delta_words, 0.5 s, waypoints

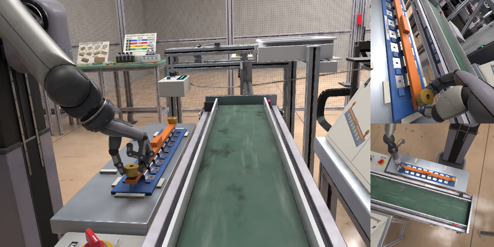R -120 246 589, 0 100 0, 90 0 43, 22, tips 13 22 105, 21 57 105, 5 56 105, -8 36 47. Base. Camera 1138, -1 26 96, 100 5 0

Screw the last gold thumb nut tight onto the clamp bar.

R left 1 down 1 cw 67 close 15t501518495i499490498m500493497r500500500 B500500500
